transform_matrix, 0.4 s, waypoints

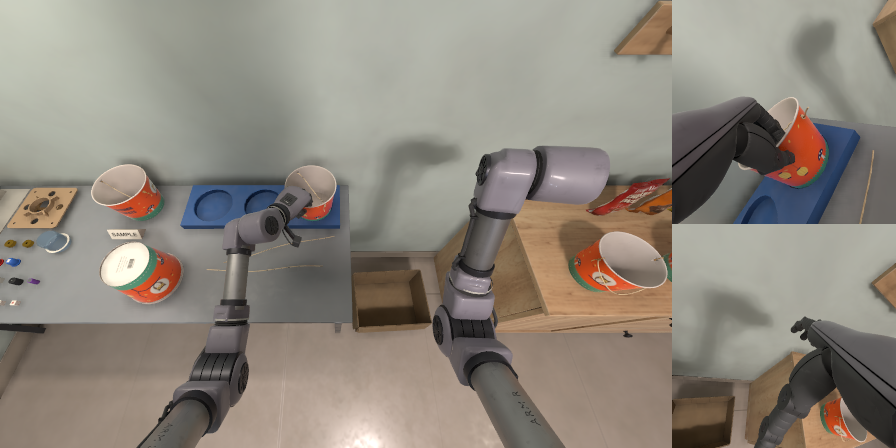R 540 -330 1136, 0 0 -100, 90 -43 0, 96, tips 15 -37 107, 29 132 104, 5 133 105, -19 133 102, -45 125 81. L 636 96 923, 34 -8 -94, -81 49 -33, 0, tips 15 -38 125, 21 -53 126, 5 -48 125, -11 -47 122, -29 -52 109. Base. Head 0 62. Camera 224 0 1596, 47 0 -88, 0 -100 0
right matrix: 0.434 0.901 0.004 0.540 0.901 -0.434 0.001 -0.330 0.002 0.003 -1.000 1.136; gripper: 0.096; thumb: 0.015 -0.037 0.107; index: 0.029 0.132 0.104; middle: 0.005 0.133 0.105; ring: -0.019 0.133 0.102; little: -0.045 0.125 0.081
left matrix: -0.487 -0.805 0.339 0.636 -0.867 0.492 -0.077 0.096 -0.105 -0.331 -0.938 0.923; gripper: 0.000; thumb: 0.015 -0.038 0.125; index: 0.021 -0.053 0.126; middle: 0.005 -0.048 0.125; ring: -0.011 -0.047 0.122; little: -0.029 -0.052 0.109
base: 0.000 0.000 0.000
head: 0.001 1.083

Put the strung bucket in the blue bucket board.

right matrix: 0.432 0.902 0.002 0.540 0.902 -0.432 0.001 -0.330 0.002 0.001 -1.000 1.136; thumb: 0.016 -0.037 0.107; index: 0.029 0.132 0.105
left matrix: -0.486 -0.805 0.340 0.636 -0.867 0.492 -0.077 0.095 -0.105 -0.332 -0.937 0.922; thumb: 0.015 -0.046 0.123; index: 0.021 -0.049 0.125; middle: 0.005 -0.046 0.124; ring: -0.011 -0.047 0.121; little: -0.029 -0.051 0.109
